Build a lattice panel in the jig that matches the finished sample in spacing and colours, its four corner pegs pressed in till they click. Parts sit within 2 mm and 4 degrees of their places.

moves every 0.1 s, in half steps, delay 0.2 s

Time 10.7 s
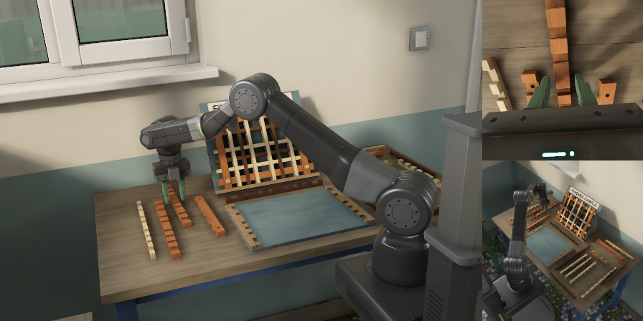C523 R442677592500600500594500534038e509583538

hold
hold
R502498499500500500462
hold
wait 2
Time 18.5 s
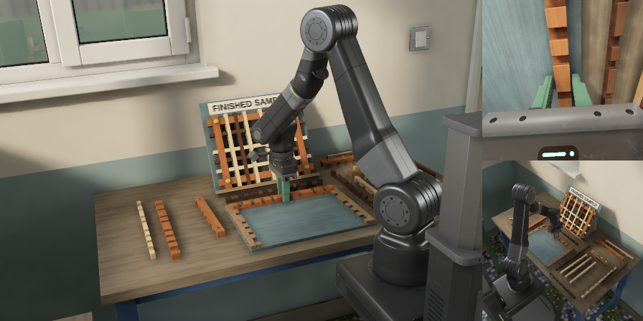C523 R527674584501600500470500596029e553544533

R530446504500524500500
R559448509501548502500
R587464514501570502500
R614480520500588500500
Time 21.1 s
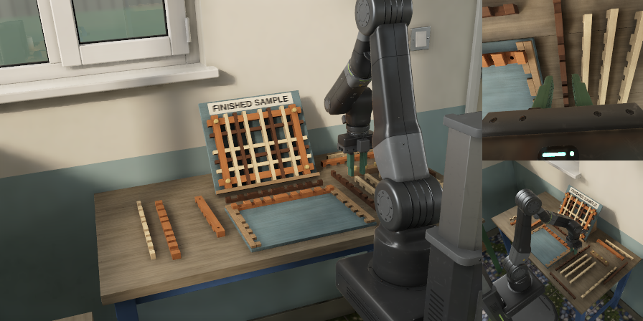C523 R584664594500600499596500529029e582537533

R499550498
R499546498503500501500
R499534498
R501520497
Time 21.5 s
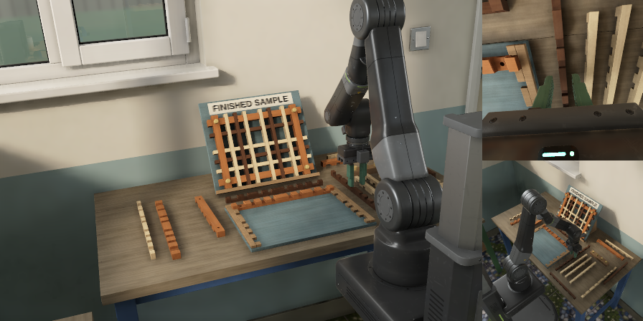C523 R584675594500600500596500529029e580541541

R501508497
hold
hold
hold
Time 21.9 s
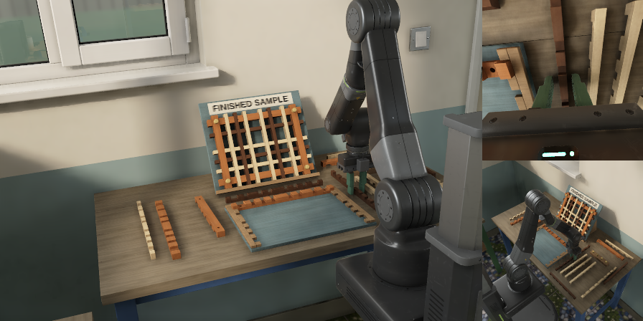C523 R584678594500600500596500529029e579542543

R500498500500500500472
hold
hold
hold
hold
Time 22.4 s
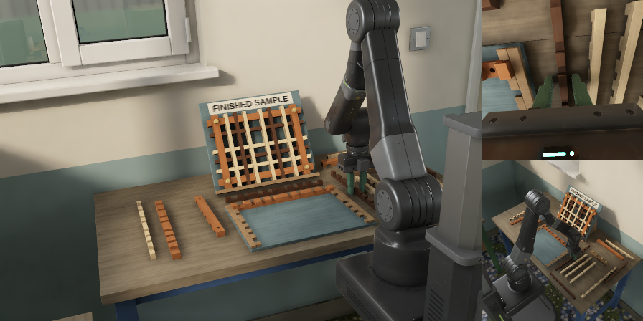C523 R584678594500600500596500529021e580542543

hold
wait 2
R499490498
R499476498500502500500
R496458495500506500500
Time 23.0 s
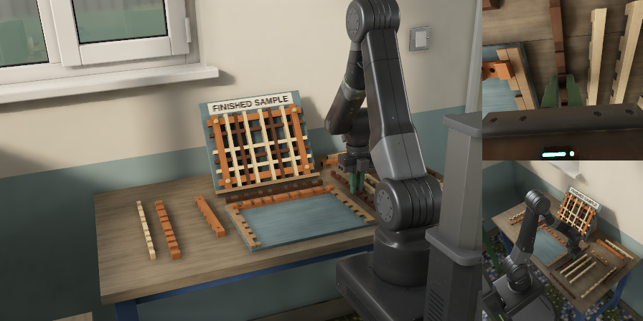C523 R584678594500600500596500529011e580542543

R486444493500514500500
R465444485500532500500
R441454475500550500500
R418474468500566500500
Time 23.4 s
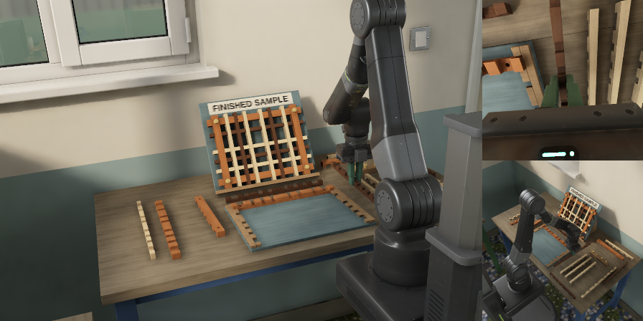C523 R581667593500600500599500517011e580537533

R403490464500578500500
R394498461501584502500
R391500460501586502500
R393504460499586503500
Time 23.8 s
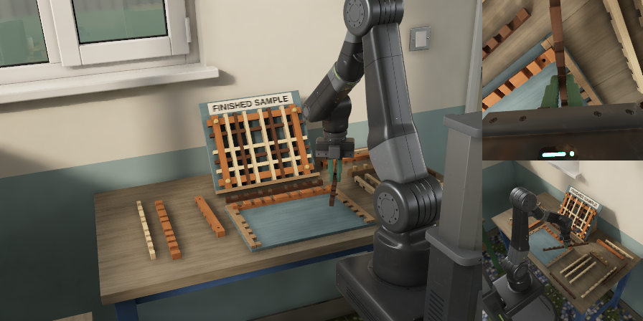C523 R561664585501600501593499462011e574535526

R397508460499586503500
R410518465501578502500
R425526469501566502500
R447528479499548503500
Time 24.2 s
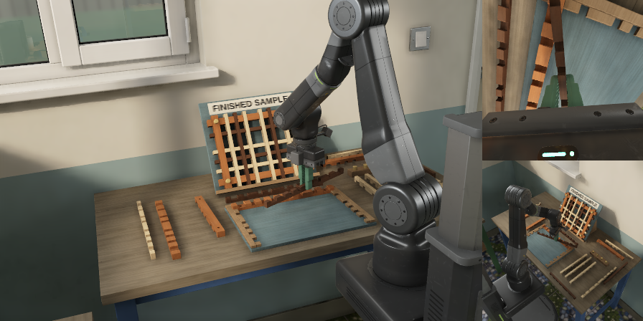C523 R539666577501600500553500415011e565537523

R467524488499530503500
R485518496501514502500
R497510499
R502504499
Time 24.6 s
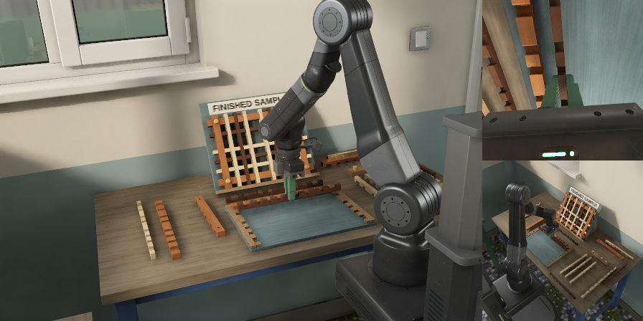C523 R530671574500600500530500405011e558539525

R502500499500500500500
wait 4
R503498501
hold
hold
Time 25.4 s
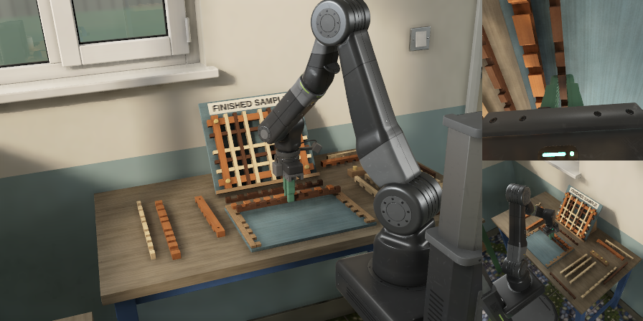C523 R530672574500600500530500405011e558539525

hold
R502502499
R502506499
R502508499
R502508499
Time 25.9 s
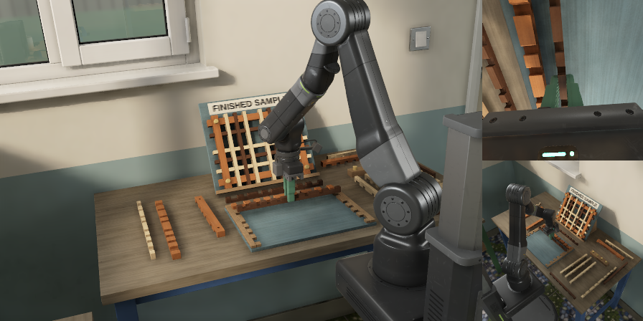C523 R531672574500600500530500405011e557540526

R501508497
R501508497
R501510497
R502512499
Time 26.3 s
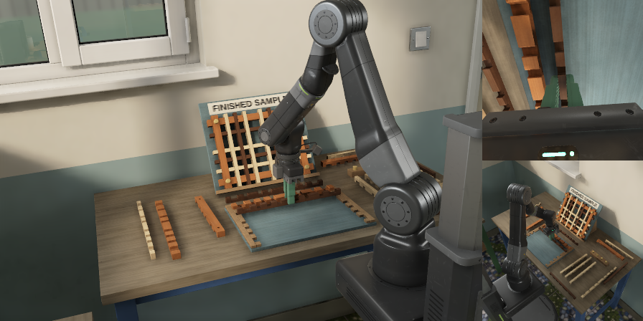C523 R531674574500600500530500405011e556540527

hold
R502510499
hold
R500500500
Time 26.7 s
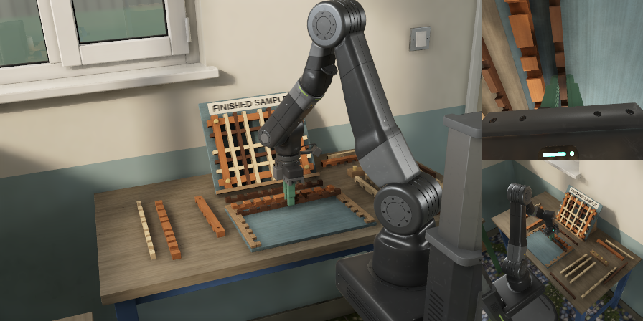C523 R531675574500600501530501405011e556541527

R502500499
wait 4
R501498497
R501498497500500500514
R501498497500500500507
R502498499
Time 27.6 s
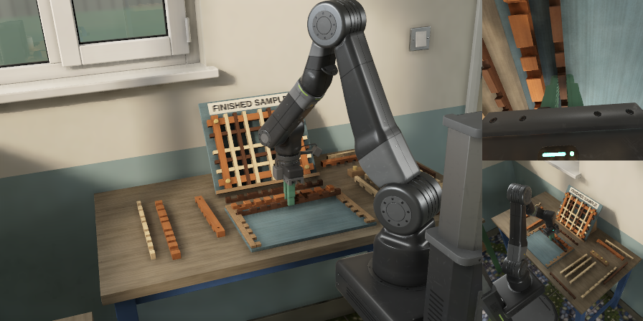C523 R531675574500600500530500405011e556541527

R502498499
hold
hold
hold
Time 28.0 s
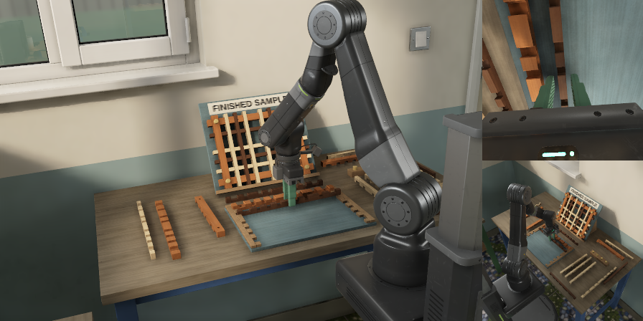C523 R531675574500600500530500405018e556541527

hold
R502490499
R502480499
R493462499500496500500
R479450496500490500510
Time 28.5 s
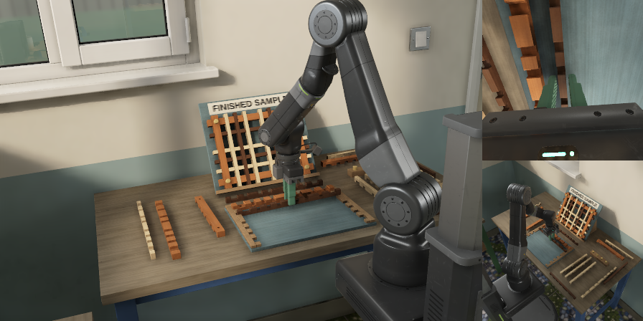C523 R531673574500600500530500405018e557540526

R457454491500478500500
R435466485500468500500
R409482481500458500500
R390494478500450500500
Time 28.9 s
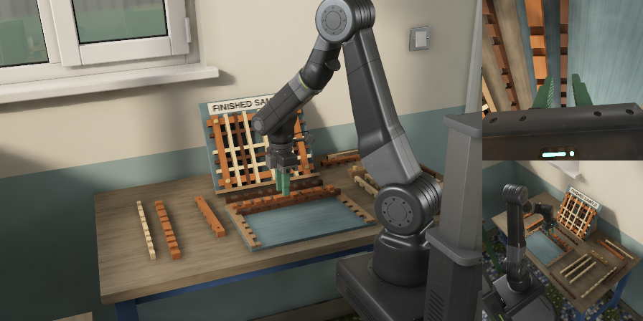C523 R522664573500600501544500410028e558538520

R379498477498448501500
R375498474498448501500
R373500475498448501500
R371502475501446502500
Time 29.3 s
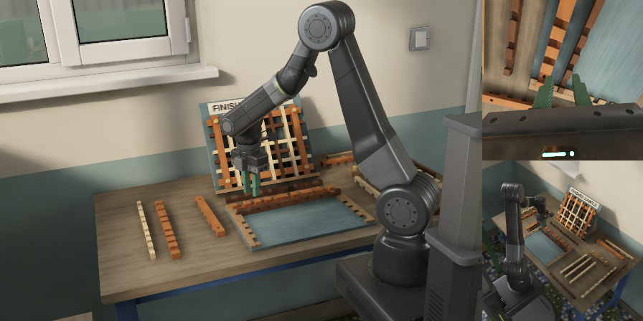C523 R496663568501600500574500433028e546543520

R371502474501446502500
R371500469499446503500
R371498469498448501500
R372494473500448500500
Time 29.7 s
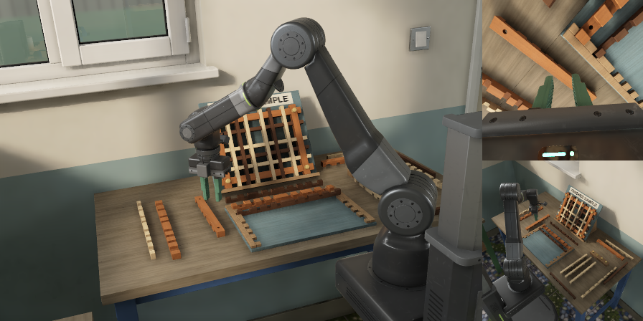C523 R467663562500600500595500468028e530552518

R373496475501448502500
R379498477499448503500
R397498479499454503500
R418496481499460503500
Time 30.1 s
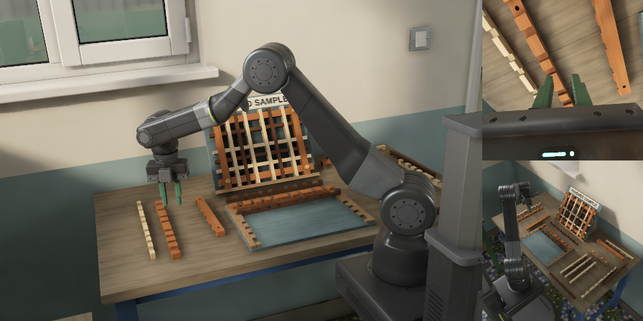C523 R440663557501600500600499507028e514565517

R446496486501472502500
R467498490500484500500
R487498495
R497498499501498502500
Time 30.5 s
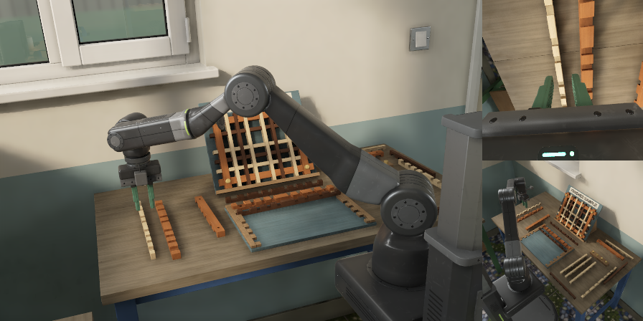C523 R426663554501600500596499529028e506575516

hold
hold
R502508499
R502520499
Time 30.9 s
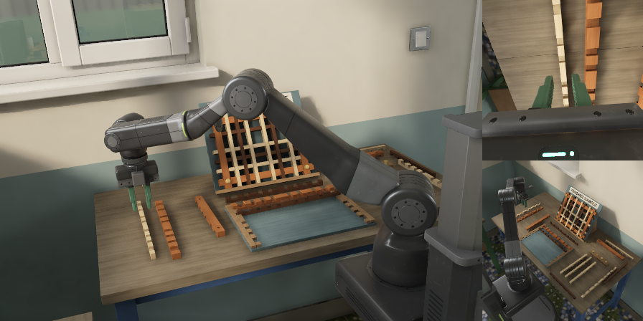C523 R425663554500600500595500530028e505575516

R504536498
R504546498
R504550500
R503546501
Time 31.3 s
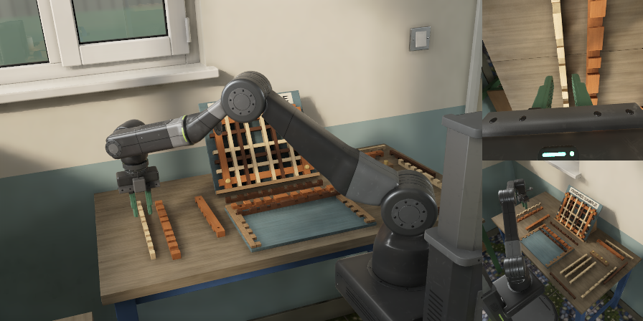C523 R426670554500600500595500530028e504578516

R502534499
R501520497
R501506497
R502500499
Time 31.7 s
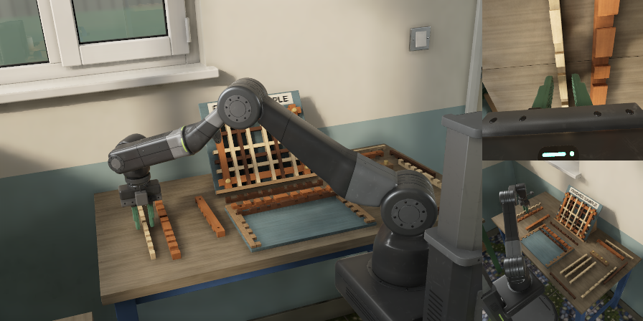C523 R425678554500600500595500530028e502581517

hold
hold
R502498499500500500472
hold
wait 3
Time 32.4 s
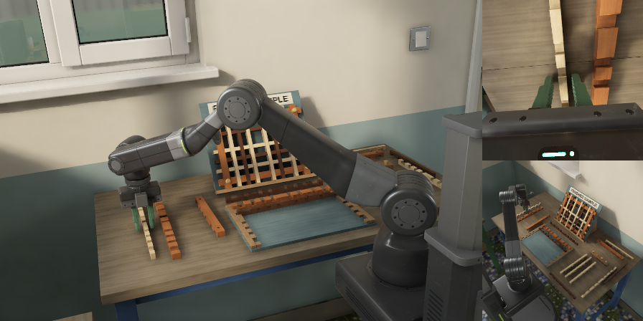C523 R425678554500600500595500530028e502581517

hold
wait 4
R504488498
R504476498
R508458499500502500500
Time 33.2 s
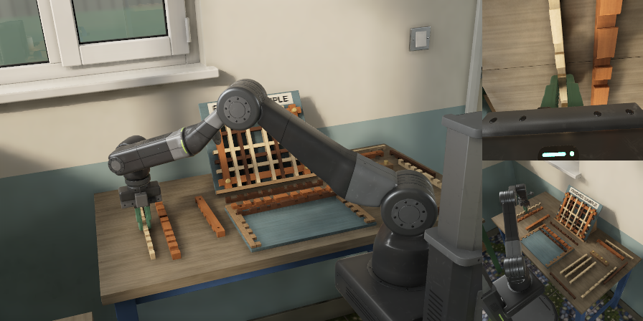C523 R425678554500600500595500530011e502581517

R519446498500508500500
R542444501500518500500
R567452503500530500500
R596468506498542501500
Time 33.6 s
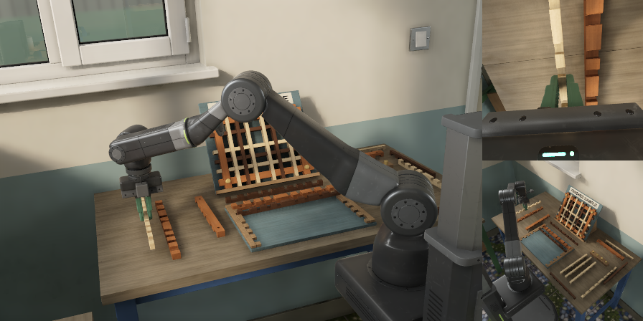C523 R430668554500600500597500523011e507573516

R617484508500550500500
R631492510500552500500
R638494512500554500500
R640498511499554498500
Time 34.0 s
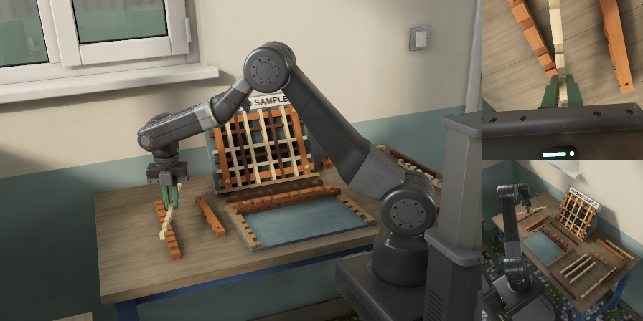C523 R453664556499600500599501488011e523557516

R639500509499554498500
R642500510499554498500
R643498512500554500500
R639498509502554499500
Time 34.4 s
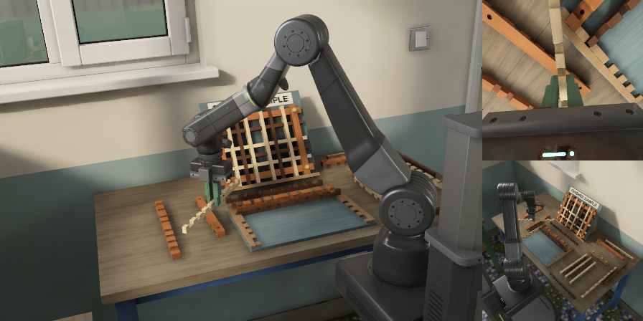C523 R484664558499600500586500449011e540545516

R635500509501554497500
R632506508499554498500
R629512505499552498500
R612518506500546500500
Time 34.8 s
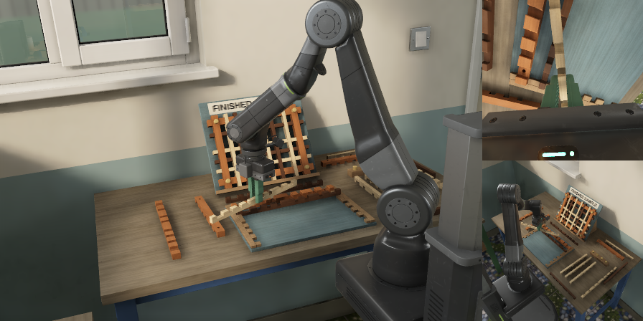C523 R513665560499600500559500419011e556537515

R590524506502540499500
R561526506501528497500
R536524502499516498500
R516518502500508500500
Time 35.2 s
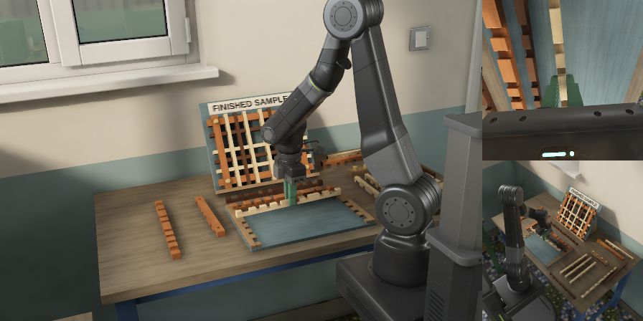C523 R533669561500600500533500405011e563535516

R506510499
hold
hold
hold
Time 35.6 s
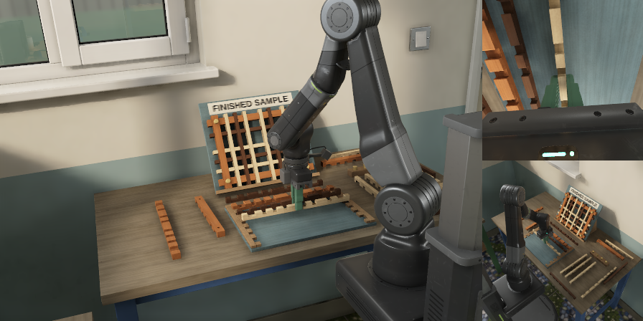C523 R535672561500600500529500404011e562536518

R500502500
R499504498
R499506498
R499508498
R500508500
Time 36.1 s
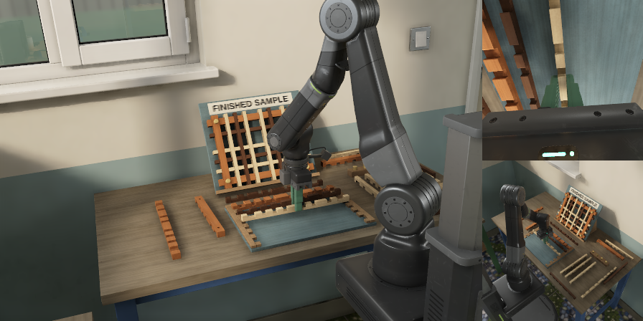C523 R535673561500600500529500404011e561536518

R502508499
R502508499
R501510497
R501508497
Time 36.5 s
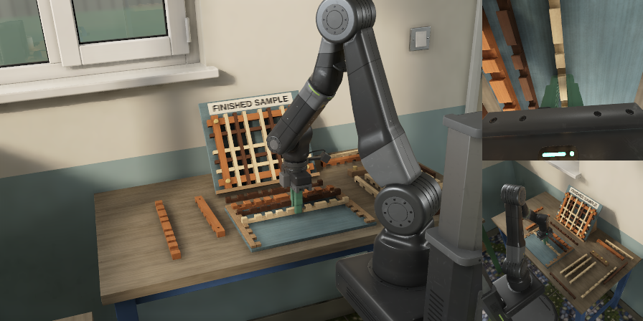C523 R535675561500600500530500404011e559537519

hold
hold
R502500499
R502500499500500500514
R502500499500500500507
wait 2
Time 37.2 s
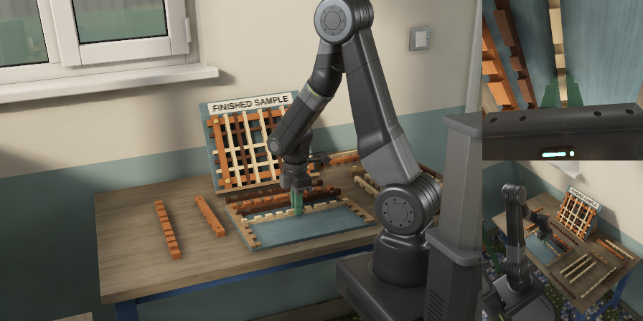C523 R535676561500600500530500404011e559538520

hold
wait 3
R502488499
R501474502
R497456512
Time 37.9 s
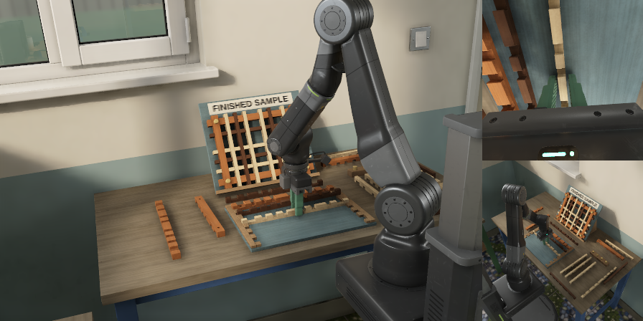C523 R535676561500600500530500404018e559537519

R490444528500500500510
R483450556
R477464582
R468482608
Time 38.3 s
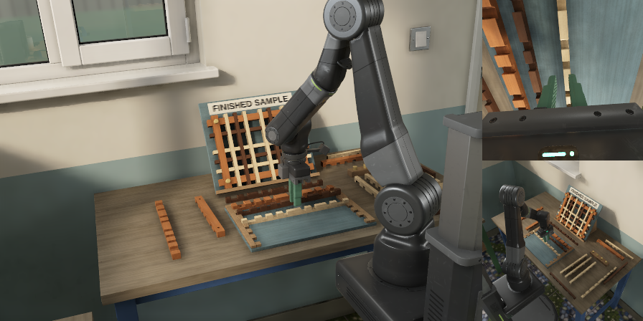C523 R533666565500600500530500404018e564535517

R461494622
R464500616
R471498598
R479498568
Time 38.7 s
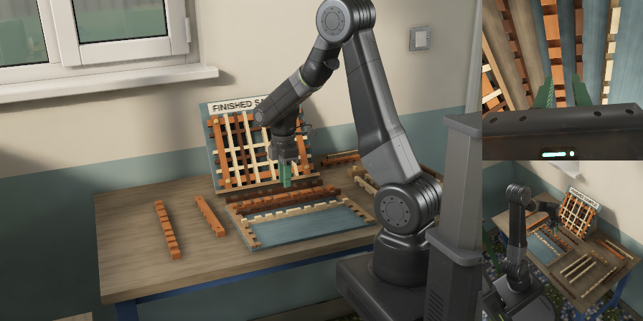C523 R526663589500600500529500404028e557542531

R489498540
R496498517
hold
hold
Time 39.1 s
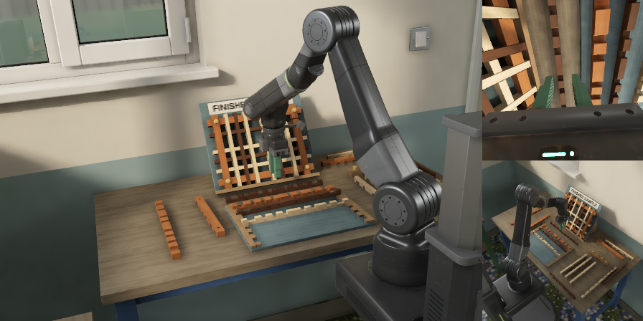C523 R522663602500600500530500404028e554546538

hold
R499510498
R499522498
R499536498
R497546499
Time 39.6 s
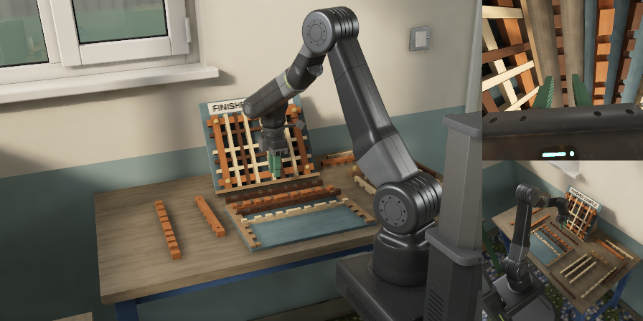C523 R522664602500600500530500404028e553547539

R499552498
R501548497
R502534499
R502520499
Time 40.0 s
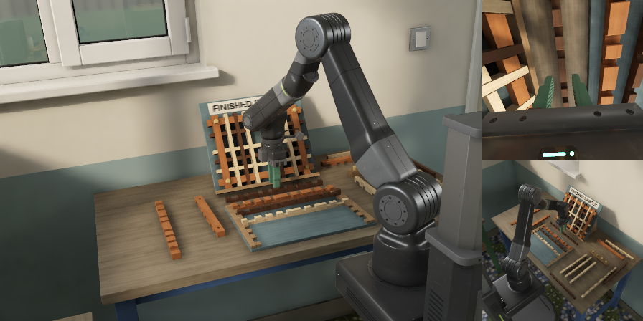C523 R521676602500600500530500404028e549551543

R502508499
hold
hold
R501498497500500500472
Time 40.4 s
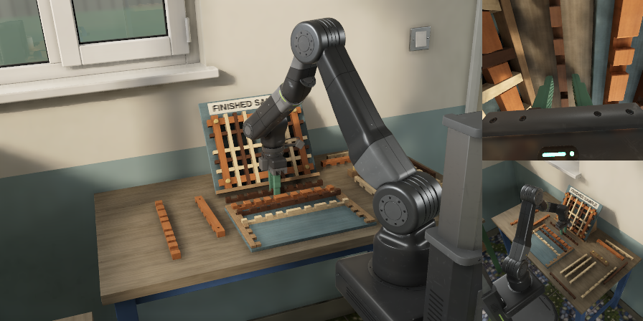C523 R521679602500600500530500404028e548552545

hold
hold
hold
hold
hold
